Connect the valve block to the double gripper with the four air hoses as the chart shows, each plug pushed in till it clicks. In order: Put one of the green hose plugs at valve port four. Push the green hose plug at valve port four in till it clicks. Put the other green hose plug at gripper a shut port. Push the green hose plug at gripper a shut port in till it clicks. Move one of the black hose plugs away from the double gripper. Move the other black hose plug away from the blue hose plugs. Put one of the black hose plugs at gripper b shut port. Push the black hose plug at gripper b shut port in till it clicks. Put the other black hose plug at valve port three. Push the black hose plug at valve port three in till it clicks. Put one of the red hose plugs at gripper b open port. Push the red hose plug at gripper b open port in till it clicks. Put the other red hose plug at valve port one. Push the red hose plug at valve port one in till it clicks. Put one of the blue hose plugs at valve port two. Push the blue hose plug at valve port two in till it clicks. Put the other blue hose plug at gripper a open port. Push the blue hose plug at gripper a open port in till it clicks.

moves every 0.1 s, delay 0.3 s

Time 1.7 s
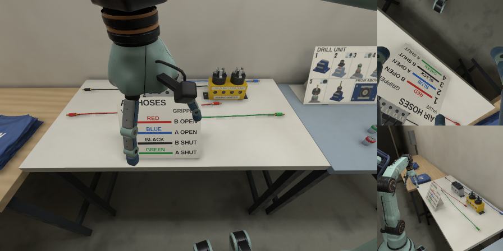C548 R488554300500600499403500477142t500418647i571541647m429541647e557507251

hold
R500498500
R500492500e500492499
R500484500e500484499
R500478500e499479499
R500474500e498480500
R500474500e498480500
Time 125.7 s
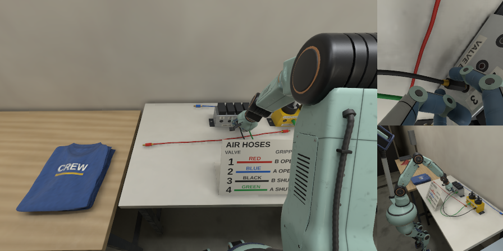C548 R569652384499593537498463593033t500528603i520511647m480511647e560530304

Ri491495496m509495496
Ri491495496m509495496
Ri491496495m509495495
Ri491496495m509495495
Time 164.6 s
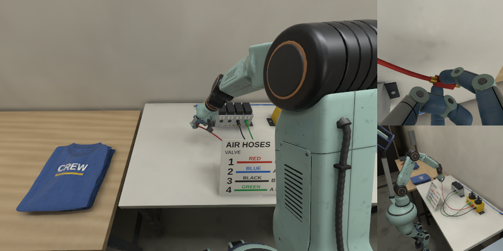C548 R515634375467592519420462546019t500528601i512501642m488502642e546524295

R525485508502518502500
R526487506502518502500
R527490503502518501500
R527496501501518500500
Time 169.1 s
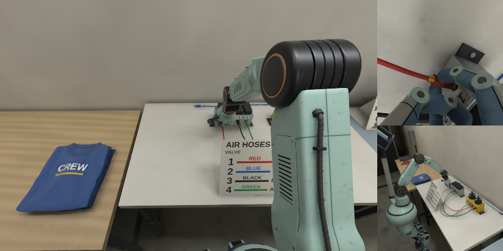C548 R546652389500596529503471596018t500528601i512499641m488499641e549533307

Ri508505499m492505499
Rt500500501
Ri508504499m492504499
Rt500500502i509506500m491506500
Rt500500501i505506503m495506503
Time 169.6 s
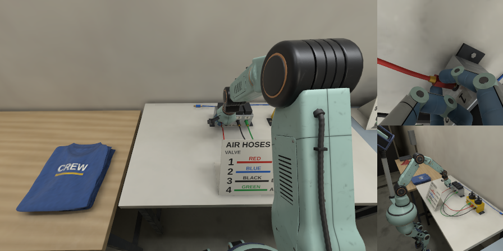C548 R546651389500596529503471596023t500528601i516502640m485503640e549533307

Ri500506504m499505504
Rt500500498i496503503m504502503
Rt500499498i496502503m503501503
Ri498501503m501501503
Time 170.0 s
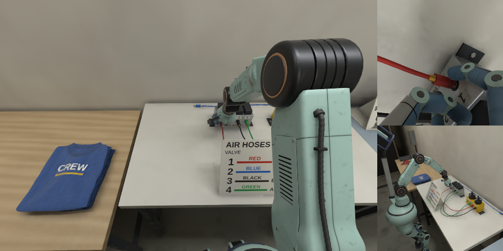C548 R546652389500596529503471596035t500528602i523509642m478509642e549533307

hold
hold
Rt500501501
R500500499t500500499
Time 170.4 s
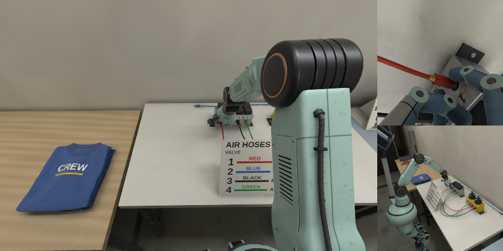C548 R546652389500596529503471596033t500528600i520511646m480511646e549533307

R500501495502499500500t500500499
R500502490505497500500t500500501
R500502487506497499500
R500502487505497499500t500500502
R499501492503498500500t500500501
hold
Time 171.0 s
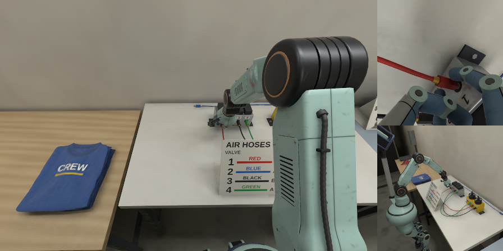C548 R546652386500594534500466594033t500528601i520511646m480511646e549531304

hold
hold
Ri495497500m504498501
Ri491495496m509495496
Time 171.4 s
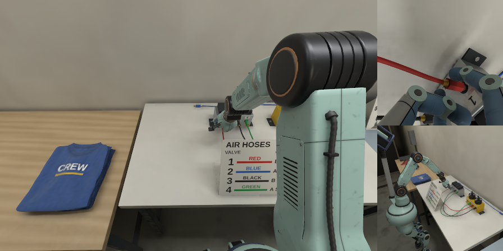C548 R546652384499593537498463593033t500528602i520511646m480511646e549530303

Ri491495496m509495496
Ri491495495m509495495
Ri491495495m509496495
Ri491495495m509496495
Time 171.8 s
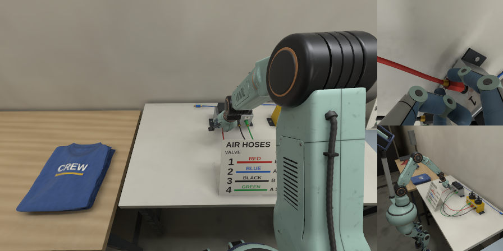C548 R546652384499593537498463593025t500528602i514508645m485508645e549530303

Ri491496494m509496494
Rt500500498
Rt500499499i491497495m509497495
Rt500499498m509498495
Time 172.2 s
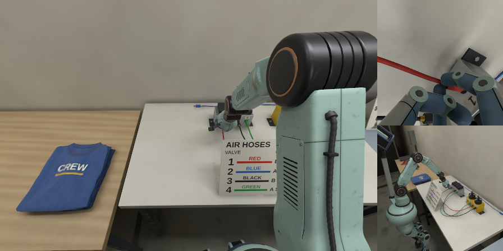C548 R546652384499593537498463593016t500528602i509504642m490504642e549530303

Rt500499498
hold
R500500500
R501500502
R501499505
R501498507
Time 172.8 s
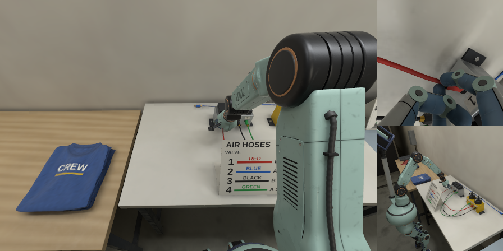C548 R546653384499593537498463593015t500527599i509504642m490504641e549530303

R501498508
R501498508
R501499509
R500500509t500500499
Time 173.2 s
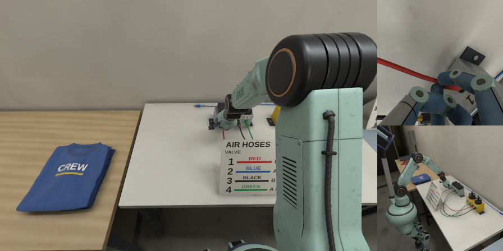C548 R547652386499593537498463593014t500527599i509499640m490499640e550531304

R499500509i494505498m507505498
R499499509i494506499m506506499
R499499510t500500501i494507500m506507500
R499498510i495508501m505508501
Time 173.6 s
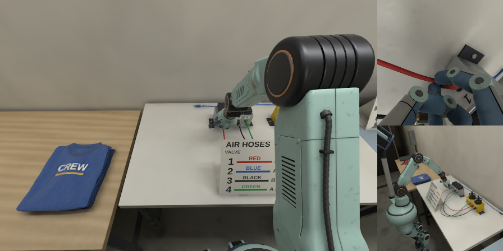C548 R547652388499593536498464593016t500527598i509495639m490496639e549531306

R500498509t500501502m505510501
R501499509
R501501509
hold
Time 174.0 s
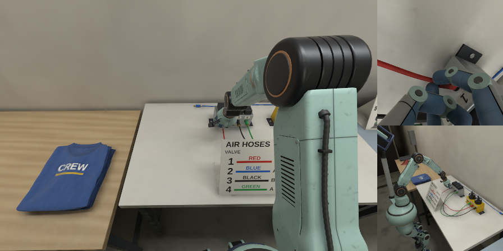C548 R546651389499593536498464593017t500527599i509493638m490493638e549532306

R500501506
R500500502
R500500498
R500501495
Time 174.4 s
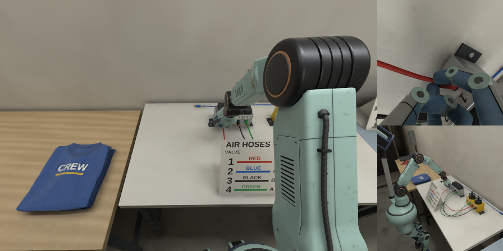C548 R547652389499593536498464593017t500528600i509494638m490495638e550532306

R500501494
R500500495i494502498m506503498
R500500497t500500501i494499497m506500497
hold
